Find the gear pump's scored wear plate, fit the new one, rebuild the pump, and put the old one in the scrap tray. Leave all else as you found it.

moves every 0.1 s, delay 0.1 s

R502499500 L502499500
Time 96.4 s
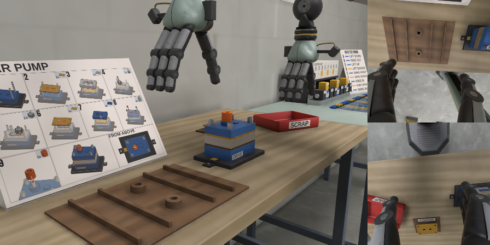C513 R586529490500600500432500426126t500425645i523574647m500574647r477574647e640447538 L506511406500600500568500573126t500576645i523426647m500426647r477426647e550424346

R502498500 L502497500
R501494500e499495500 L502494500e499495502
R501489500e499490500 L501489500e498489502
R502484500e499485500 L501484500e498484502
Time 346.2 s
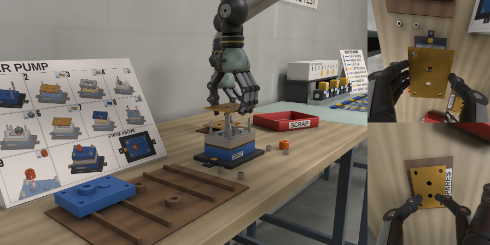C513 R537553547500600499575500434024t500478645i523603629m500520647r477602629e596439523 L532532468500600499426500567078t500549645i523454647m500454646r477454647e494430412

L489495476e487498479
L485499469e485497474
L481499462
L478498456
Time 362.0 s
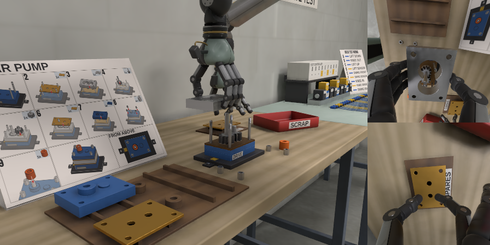C513 R536553547500600499575500434024t500478645i523603629m500520647r477602629e596439524 L517528455499600499426500567078t500549645i523454647m500454647r477454647e485425396

L466498466e486493460
L467502466e490496462
L467505466e492500462
L471513469e494505468
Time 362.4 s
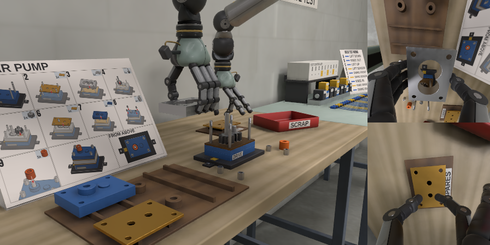C513 R537553547500600499575499434024t500478645i523603629m500520647r477602629e596439523 L502529440500600499426500567078t500549645i523454647m500454647r477454647e480424378

L475523475e497511478
L480531480e499515487
L486534487
L492531494
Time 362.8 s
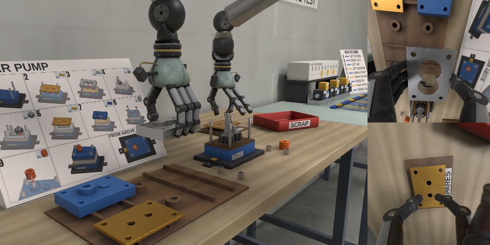C513 R536552547500600499575500434024t500478645i523603629m500520647r477602629e596439524 L492542432500600499426500567078t500549645i523454647m500454647r477454647e479430371

L499526497
L502519500
L502514500
L502509499
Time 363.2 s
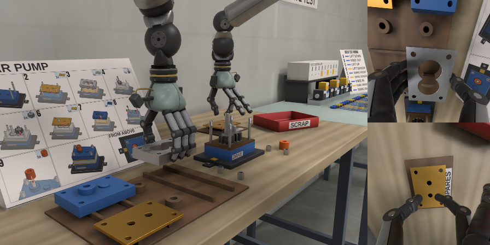C513 R536553547500600499575500434024t500478645i523603629m500520647r477602629e596439524 L491553431500600499426500567078t500549645i523454647m500454647r477454647e480436372

L501505499
L501502499
L501501499
hold
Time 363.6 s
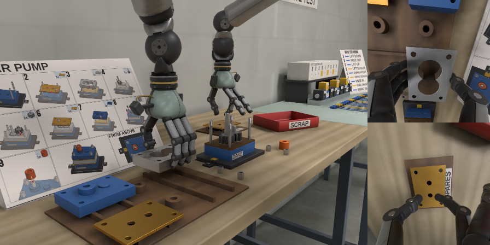C513 R536553547500600499575500434024t500478645i523603629m500520647r477602629e596439524 L491555431499600499426500567078t500549645i523454647m500454647r477454647e480437373

L502499500
hold
hold
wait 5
L501503500
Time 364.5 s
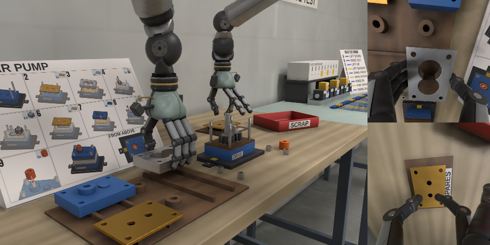C513 R536553547500600499575500434024t500478645i523603629m500520647r477602629e596439523 L491555431499600499426500567078t500549645i523454647m500454647r477454647e480437373

L501508499
L502508499
L503506499501501500500
L503505499
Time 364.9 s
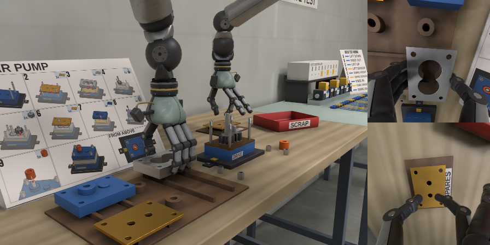C513 R536553547500600499575500434024t500478645i523603629m500520647r477602629e596439523 L492559431500600500426500567078t500549645i523454647m500454647r477454647e481440374

L502503499
L501500500
L501499500
hold
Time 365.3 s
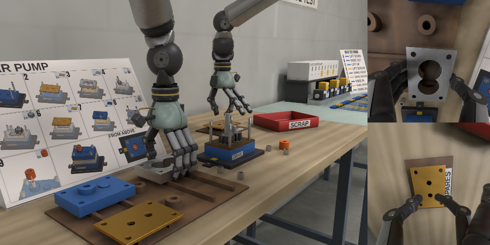C513 R536553547500600499575500434024t500478645i523603629m500520647r477602629e596439524 L492561431500600500426500568078t500549645i523454647m500454647r477454647e481441374

hold
L501500500t500473497i500515499m500515499r500515499
Lt500491500i500505500m500505500r500505500
Lt500501500i500499500m500499500r500499500
hold
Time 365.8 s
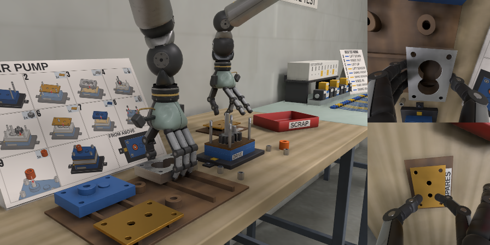C513 R536553547500600499575500434024t500478645i523603629m500520647r477602629e596439523 L492561431500600500426500568080t500551645i523453646m500453647r477453647e481441374

Lr500499500
Lt500501500i500499500m500499500
Lt500503500i500497500m500497500r500497500
Lt500507500i500493500m500493500r500493500
Lt500509500i500491500m500491500r500490500
Lt500508500i500492500m500492500
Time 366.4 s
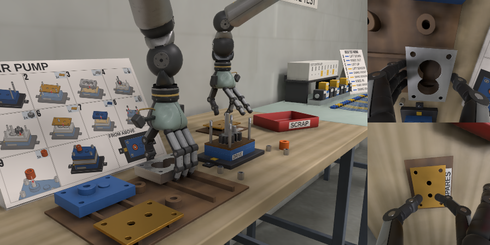C513 R536553547500600499575500434024t500478645i523603629m500520647r477602629e596439523 L492561431500600500426500568094t500557645i523445647m500445647r477445647e481441374

Lt500505500
Lt500502500
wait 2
L501498499
L502492499
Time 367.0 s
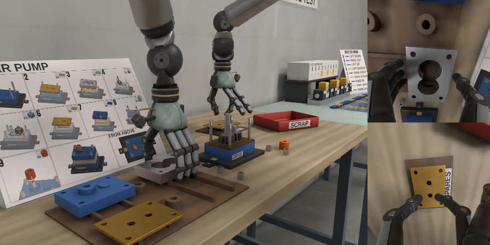C513 R536553547500600499575500434024t500478645i523603629m500520647r477602629e596439523 L492561431500600500426500568102t500561645i523441647m500441647r477441647e481441374

L502484500
L501475501
L502468500e497480498
L505461503
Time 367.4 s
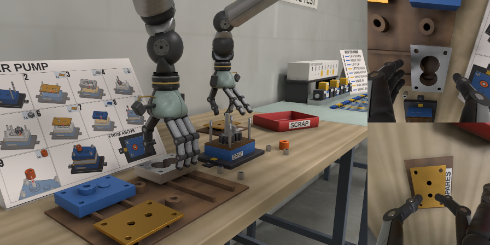C513 R536553547500600499575500434024t500478645i523603629m500520647r477602629e596439523 L492551431499600500426499568102t500561645i523441647m500441647r477441647e480435372

L510458506
L517461513
L524468520
L530477528
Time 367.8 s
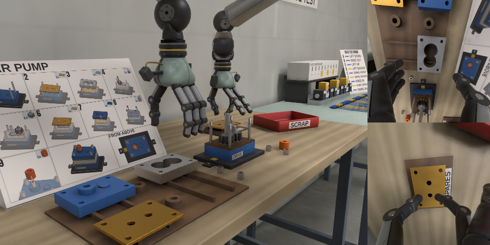C513 R536553546500600499575500434024t500478645i523603629m500520647r477602629e596439523 L499535437499600501426499568102t500561645i523441647m500441647r477441647e480427375

L533486531
L536493532e510500543
L538498531e513501545
L538500533
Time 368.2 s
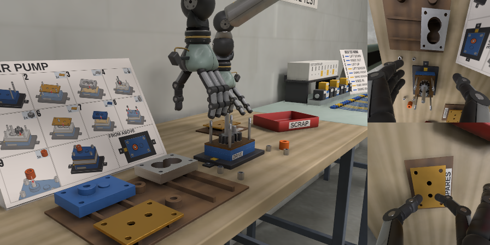C513 R536553547500600499575499434024t500478645i523603629m500520647r477602629e596439523 L514531451499600500426500568102t500561645i523441647m500441647r477441647e484426392

L537500534500499500500
L533500531
L529500525500500500500
L523498520
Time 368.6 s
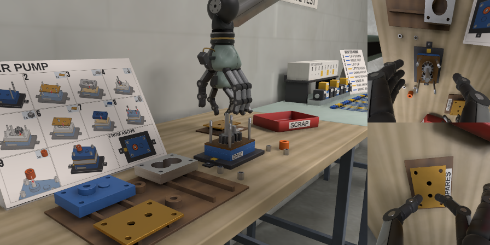C513 R537553547500600499575500434024t500478645i523603629m500520647r477602629e596439523 L529531465499600499426500567102t500561645i523441647m500441647r477441647e492429409

L517498514
L510501509
L505503504
L502504501
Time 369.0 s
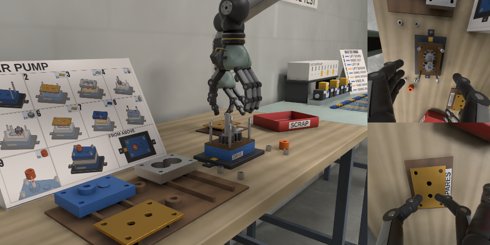C513 R537553547500600499575500434024t500478645i523603629m500520647r477602629e596439523 L534532470499600499426500567102t500561645i523441647m500441647r477441647e496430415

L500504500
L500503499
L500502499
hold
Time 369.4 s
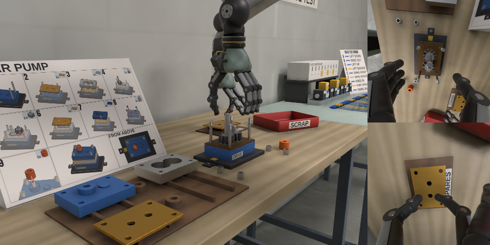C513 R537553547500600499575500434024t500478645i523603629m500520647r477602629e596439523 L534534470500600500426500567102t500561645i523441647m500441647r477441647e496431415

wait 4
L500500498
hold
hold
hold
L499507498
L498516497
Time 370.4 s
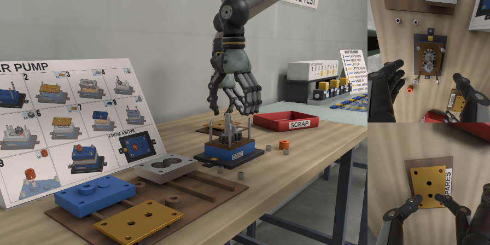C513 R537553547500600499575500434024t500478645i523603629m500520647r477602629e596439523 L534534470500600500426500567102t500561645i523441647m500441647r477441647e496431415

L499526498
L499531499500500500500
L500532498e506519503
L500528497e505515502
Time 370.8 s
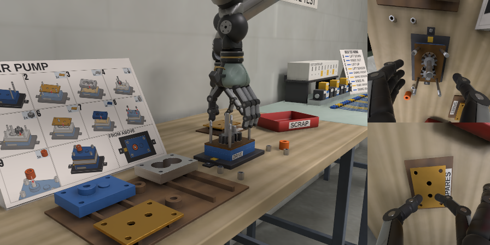C513 R537553547500600499575500434024t500478645i523603629m500520647r477602629e596439523 L533546470500600499426500567102t500561645i523441647m500441647r477441647e498440416

L500522498e506512504
L500515499
L501510500
L501506500
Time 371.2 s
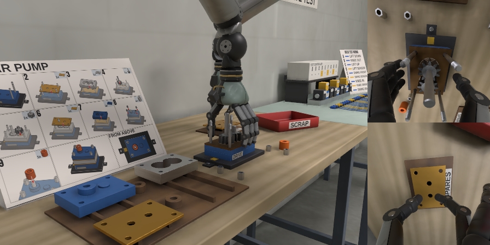C513 R537553547500600499575500434024t500478645i523603629m500520647r477602629e596439523 L533555470500600499426500567102t500561645i523441647m500441647r477441647e500444417

L501503499
L500501499
hold
hold
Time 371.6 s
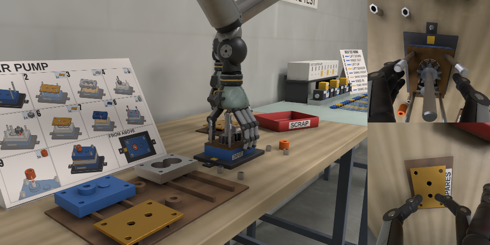C513 R537553547500600499575500434024t500478645i523603629m500520647r477602629e596439523 L533557470500600499426500567102t500561645i523441647m500441647r477441647e500445417

hold
hold
hold
L500500499
hold
L501500498
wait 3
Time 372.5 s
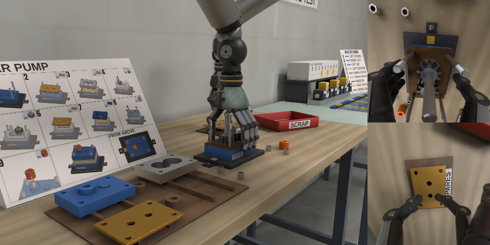C513 R537553547500600499575500434024t500478645i523603629m500520647r477602629e596439523 L533557470500600499426500567096t500557645i523444647m500444647r477444647e500445417

Lt500495500i500503500m500503500r500503500
Lt500494500i500505500m500504500r500505500
Li500505500m500504500
Li500505500m500505500r500505500
Li500505500m500505500r500505500
Lt500498500i500505500m500505500r500505500
Lt500497500i500505500m500505500r500505500
Lt500496500i500505500m500505500r500505500
Lt500496500i500501500m500505500r500501500
Lt500496500m500499500r500499500
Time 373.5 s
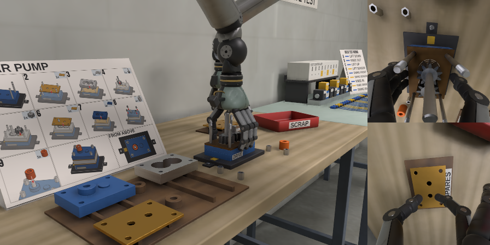C513 R537553547500600499575500434024t500478645i523603629m500520647r477602629e596439523 L533557470500600499426500567084t500553645i523451646m500451647r477451647e500445417

Lt500496500m500499500r500499500
Lt500496500
Lt500496500i500504500m500503500r500503500
Lt500484499i500511500m500510500r500510500
Lt500472497i500517500m500517500r500516500
Lt500469495i500518499m500518499r500518499
Lt500468495i500519499m500519499r500518499
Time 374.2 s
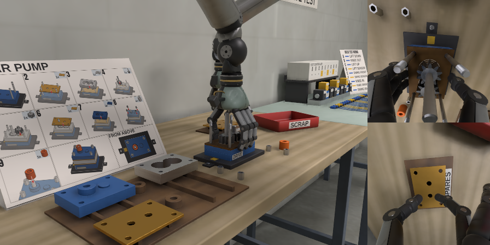C513 R537553547500600499575500434024t500478645i523603629m500520647r477602629e596439523 L533557470500600499426500567078t500548645i523452647m500452647r477453647e500445417

L499496499
L499489499
L499480500
L500471500
L500467500
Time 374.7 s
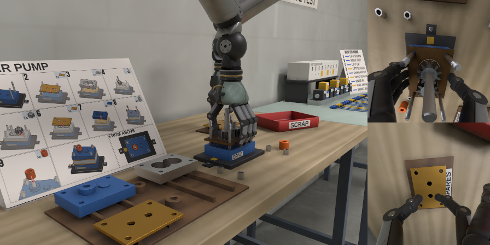C513 R536553547500600499575499434024t500478645i523603629m500520647r477602629e596439523 L533553470500600499426500567078t500548645i523452647m500452647r477453647e499443416

L501463501
L501464501
L500468499
L499475495
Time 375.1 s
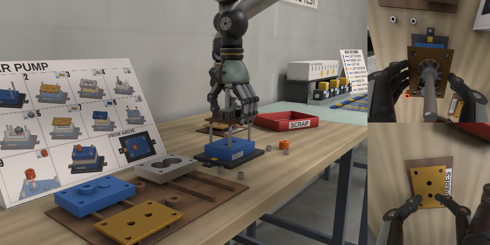C513 R537553547500600499575500434024t500478645i523603629m500520647r477602629e596439523 L533538470499600500426500567078t500548645i523452647m500453647r477453647e496433415

L498480490
L496486484
L495492478
L493495471
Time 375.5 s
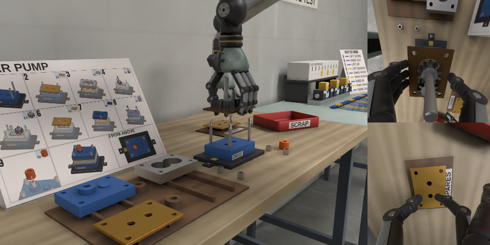C513 R537553547500600499575499434024t500478645i523603629m500520647r477602629e596439524 L531533464499600500426500567078t500548645i523452647m500453647r477453647e492430410

L490495465e486495475
L488496458e484495468
L488497453e482498459
L487498450e484498456
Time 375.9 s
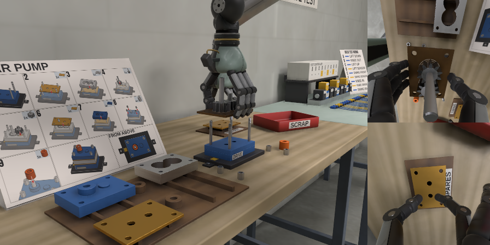C513 R536553547500600499575499434024t500478645i523603629m500520647r477602629e596439523 L526533447499600500426500567078t500548645i523452647m500453647r477453647e485429395

L486499450e486495454
L487500453
L489501456
L489507457
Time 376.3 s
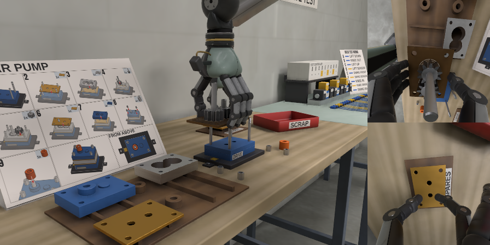C513 R536553547500600499575500434024t500478645i523603629m500520647r477602629e596439523 L519534426500600500426500567078t500548645i523452647m500453647r477453647e480429374

L488516460
L490525467
L494531478e502515483
L498530488e502515495
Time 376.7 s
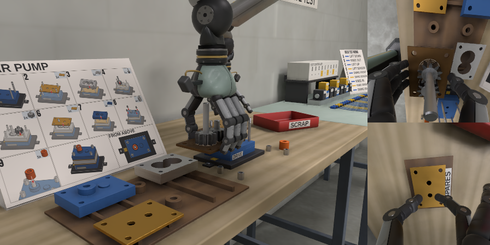C513 R536553546500600499575500434024t500478645i523603629m500520647r477602629e596439523 L515545412500600500426500567078t500548645i523452647m500453647r477453647e480434359

L499524495e502513501
L501517498
L502511499500500500500
L502507498
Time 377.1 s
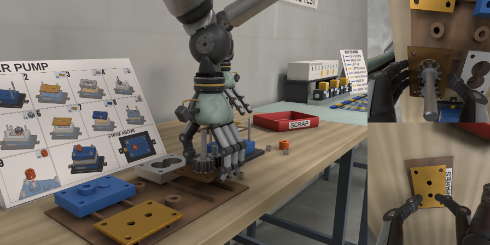C513 R536553547500600499575499434024t500478645i523603629m500520647r477602629e596439523 L514555410500600499426500567078t500548645i523452647m500453647r477453647e480439359

L501504499
L502502500
L502500500
L501498500
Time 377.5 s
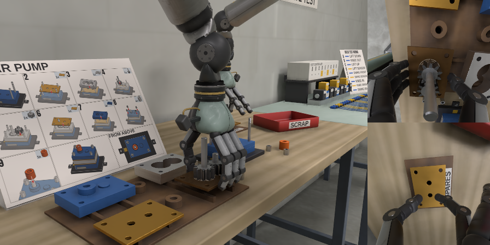C513 R536553547500600499575500434024t500478645i523603629m500520647r477602629e596439523 L515558410500600499426501567078t500548645i523452647m500453647r477453647e481441360

hold
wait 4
L502496501
hold
hold
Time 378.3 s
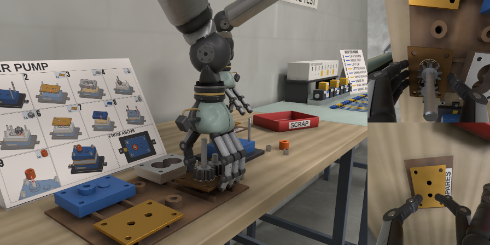C513 R536553547500600499575500434024t500478645i523603629m500520647r477602629e596439523 L515558410500600499426500567078t500548645i523452647m500453647r477453647e481441360

hold
L502502500
L502506500
L502506500
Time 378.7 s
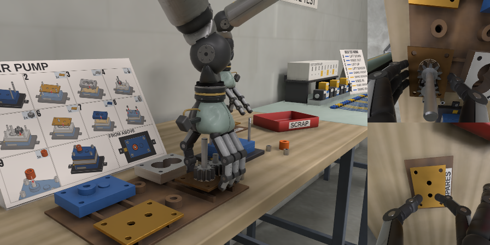C513 R536553547500600499575500434024t500478645i523603629m500520647r477602629e596439523 L515559410500600499426501567078t500548645i523452647m500453647r477453647e481443361

L502504500501500500500
L501502499
L501500499
L501499499
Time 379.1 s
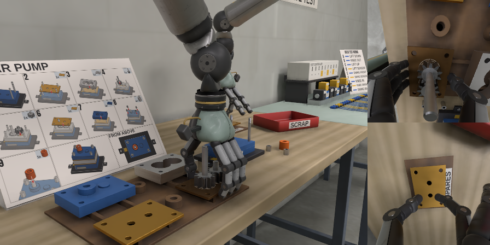C513 R536553547500600499575500434024t500478645i523603629m500520647r477602629e596439523 L515562411500600500426500567078t500548645i523452647m500453647r477453647e481444361

L501499499
hold
L502498500
hold
hold
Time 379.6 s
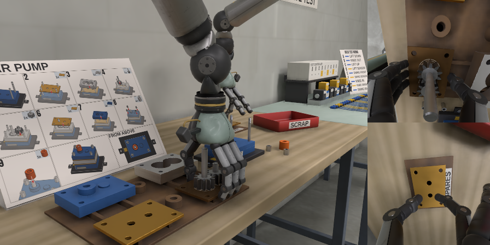C513 R536553547500600499575500434024t500478645i523603629m500520647r477602629e596439523 L515563410500600500426500567078t500548645i523452647m500453647r477453647e481444361

Rt500498501i500498502m500503501r500499501
Rt500485504i500492507m500516504r500492506
Rt500469505i500482513m500535504r500482512
Rt500455500i500476514m500541500r500476514
Rt500459496i500479511m500537496r500480511
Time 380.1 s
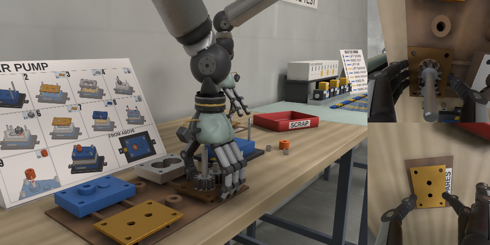C513 R536553547500600499575500434081t500452651i523587641m500551651r477586640e596439523 L515563410500600500426500567078t500548645i523452647m500453647r477453647e481444361

Rm500523496
Rt500485496m500512497
hold
Rt500497499
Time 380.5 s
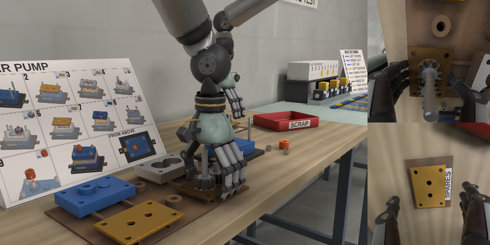C513 R536553547500600499575500434126t500425646i523575646m500574647r477575646e596439523 L515563410500600500426500567078t500548645i523453647m500453647r477453647e481444361

Rt500503499i500495500m500497499r500496500 L501500500t500484499i500509500m500509500r500509500
Rt500507499i500492500m500493500r500492500 Lt500499500i500500501m500500501r500500501
Rt500509499i500490500m500491500r500490500 Lt500501500i500499500m500499500r500499500
Rt500510499i500494500m500490500r500490500
Ri500495500m500496500r500495500 Lt500501500i500499500m500499500r500499500
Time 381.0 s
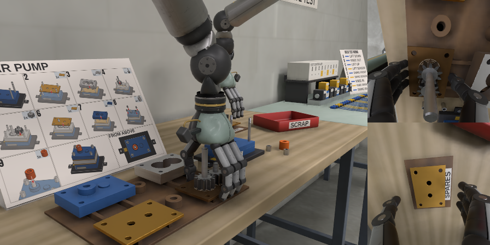C513 R536553547500600499575500434115t500433645i523565647m500565647r477565647e596439523 L515563410500600500426500567082t500550645i523451647m500451647r477451647e481445361

Rt500501500i500496500m500496500r500496500 Li500499500m500499500r500499500
Rt500499500r500498500 Lt500505500i500495500m500495500r500495500
Rt500501500i500498500 Lt500510500i500492500m500492500r500492500
Ri500498500r500499500 Lt500510500i500491500m500491500r500491500
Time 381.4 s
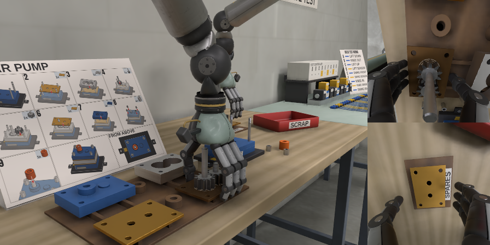C513 R536553547500600499575500434106t500436645i523560646m500560647r477560647e596439523 L515563411500600500426500567091t500554645i523446647m500446647r477446647e481445361

Rt500510502i500494501m500495501r500494501
Rt500502500i500499500m500499500r500499500 Li500498500
Ri500501500r500501500
Lt500501500
hold
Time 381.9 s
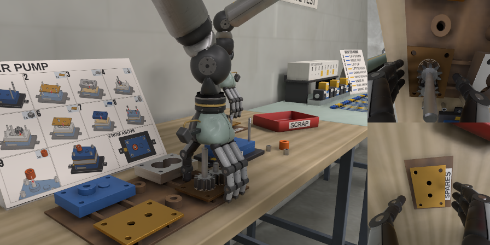C513 R536553547500600499575500434101t500440645i523559647m500559647r477558647e596439523 L515563411500600500426500567103t500561645i523441647m500440647r477440647e481445361

L501495499
L502488499
R502502499 L502479499
R503508499 L502471499
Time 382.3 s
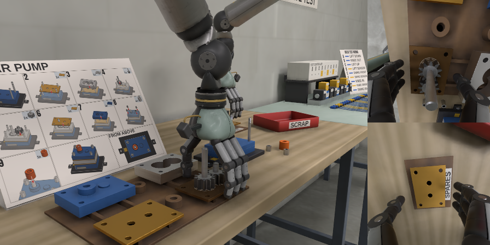C513 R536553547500600499575500434102t500439645i523559647m500559647r477559647e596439523 L515560410500600500426500567103t500561645i523441647m500440647r477440647e481443360

R503513499 L501466499
R502514499 L499465500e497478497
R501513499 L499470500
R501510500 L500478499
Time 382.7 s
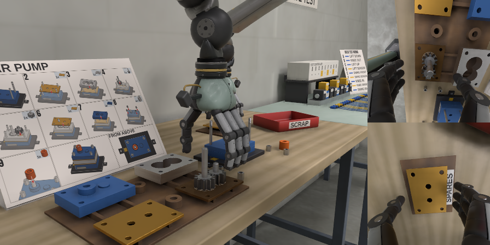C513 R537559546500600499575499434102t500439645i523559647m500559647r477559647e594444521 L515544410500600500426500567104t500561645i523441647m500440647r477440647e480434356

R501507500 L500485497
R502504500501500500500 L496492495
R502503500 L495499494
R502502499 L496504494
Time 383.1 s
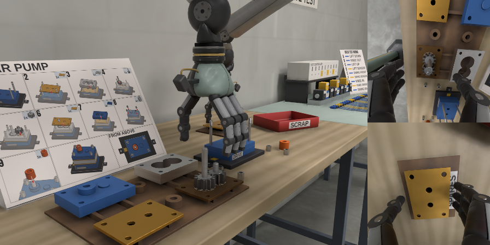C513 R537562547500600500575500433102t500439645i523559647m500559647r477559647e593446519 L513540408500600500426500567104t500561645i523441647m500440647r477440647e480431353

L498506495
L500506497
L501504499
L501503500
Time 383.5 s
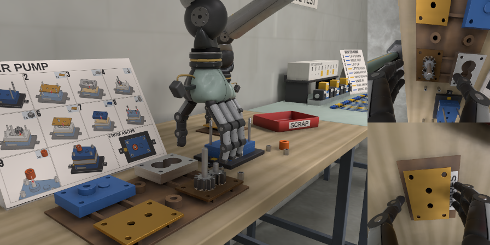C513 R537563547500600500575500434102t500439645i523559647m500559647r477559647e593447519 L512543407500600500426500567104t500561645i523441647m500440647r477440647e480432352

R502499499
hold
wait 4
R502499500
hold
